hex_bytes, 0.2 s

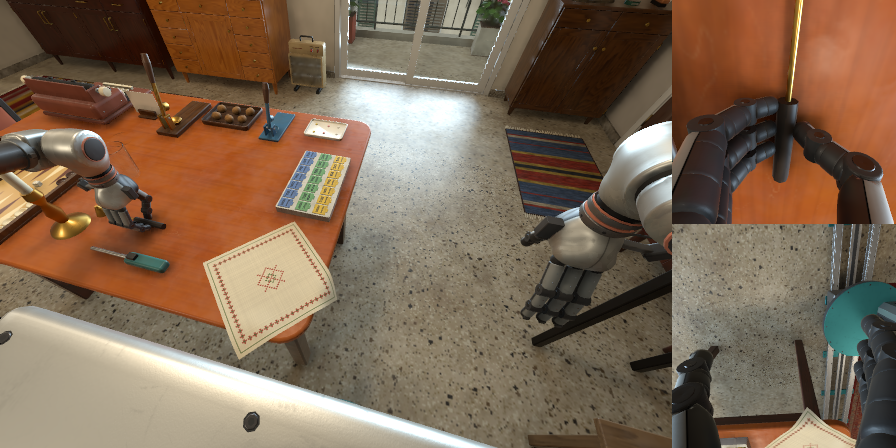R 345 413 216, 0 100 0, -26 0 -97, 126, tips 0 -75 145, 23 74 147, 0 74 147, -23 74 147. L -533 567 462, 0 100 0, 26 0 97, 13, tips 0 17 145, 23 -14 147, 0 -14 147, -23 -14 146. Base. Head 14 52. Camera 587, 0 78 62, 100 0 0

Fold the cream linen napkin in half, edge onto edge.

80080080080080080000080080080080080080080080080080080080079C7F3802800800800FFF800800800800800800800800800800800800800800800800800
